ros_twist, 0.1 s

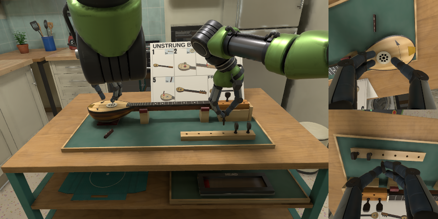R 501 8 982, -1 3 -100, -17 98 4, 3, tips 0 -10 144, 12 10 146, -12 10 146. L 599 411 1005, 0 0 -100, 35 94 0, 34, tips 0 26 145, 12 -25 146, -12 -25 147. Base. Camera -102 162 1289, 90 6 -44, 4 -100 -5

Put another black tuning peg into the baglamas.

right_twist: {linear: {x: 0.034, y: -0.004, z: 0.028}, angular: {x: 0.01, y: -0.06, z: 0.56}}
right_gripper: {position: 0.000}
right_thumb: {thumb_x: 0.000, thumb_y: 0.000, thumb_z: 0.000}
right_index: {index_x: 0.000, index_y: 0.000, index_z: 0.000}
right_middle: {middle_x: 0.000, middle_y: 0.000, middle_z: 0.000}
left_twist: {linear: {x: 0.000, y: 0.000, z: 0.000}, angular: {x: 0.00, y: 0.00, z: 0.00}}
left_gripper: {position: 0.034}
left_thumb: {thumb_x: 0.000, thumb_y: 0.000, thumb_z: 0.000}
left_index: {index_x: 0.000, index_y: 0.000, index_z: 0.000}
left_middle: {middle_x: 0.000, middle_y: 0.000, middle_z: 0.000}
cmd_vel: {linear: {x: 0.000, y: 0.000}, angular: {z: 0.00}}
